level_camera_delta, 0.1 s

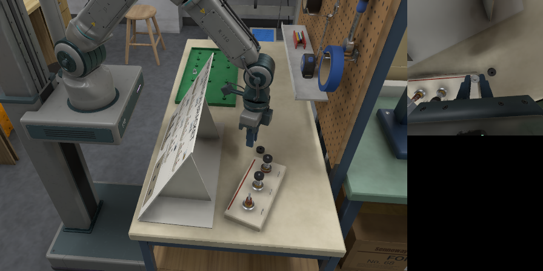R 130 640 701, 0 100 0, 45 0 89, 19. Base. Camera 1546, -1 66 75, 100 1 0

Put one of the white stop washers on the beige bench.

R505522545500500500490 B500500500
